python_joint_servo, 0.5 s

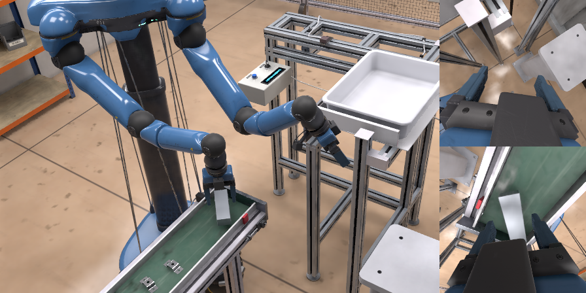R joints -45 52 50 0 -103 49, 525 228 79, 0 0 -100, -6 -100 0, 72. L joints 32 43 86 -28 -111 46, 535 619 200, -2 50 -87, 100 4 0, 94. Torso joints 698. Camera 1808 184 1276, -79 4 -61, 13 99 -11
right.servo_j([-0.785, 0.913, 0.878, -0.002, -1.791, 0.848])
right.gripper.move(0.072)
left.servo_j([0.565, 0.751, 1.505, -0.482, -1.932, 0.795])
left.gripper.move(0.094)
torso.move(0.698)

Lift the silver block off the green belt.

right.servo_j([-0.784, 0.903, 0.791, 0.002, -1.696, 0.848])
left.servo_j([0.565, 0.751, 1.504, -0.482, -1.931, 0.796])
